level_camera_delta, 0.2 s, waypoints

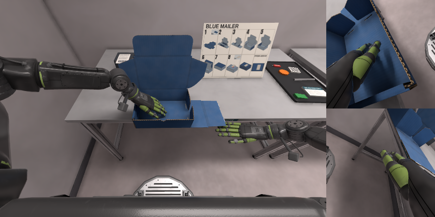R 356 568 236, -20 98 6, -93 -21 29, 29, tips 55 104 74, 27 143 97, 4 154 102, -17 144 98, -40 123 85. L -94 480 332, -22 98 -1, -97 -22 -12, 30, tips 55 -104 74, 27 -144 97, 5 -154 102, -17 -144 98, -40 -122 85. Base. Head 0 52. Camera 1314, 0 79 62, 100 0 0

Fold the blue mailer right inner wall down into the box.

R500500501t500500500i500500500m500499500l500500500 L498508497497501507485i500501500m502509509r500500500
